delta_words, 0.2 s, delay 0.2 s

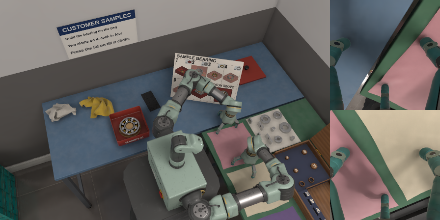R 471 1540 611, 3 100 -9, -63 -5 -77, 131, tips 0 -74 146, 63 37 147, -64 36 147. L 376 1539 879, -4 99 9, 98 5 -16, 131, tips 0 74 147, 64 -37 147, -63 -36 147. Base. Camera 1560, 0 84 54, 100 -1 0

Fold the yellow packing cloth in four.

R down 3 open 1t500500500i500500500m500500500 L down 3 open 1t500500500i500500500m499500500 B500500500
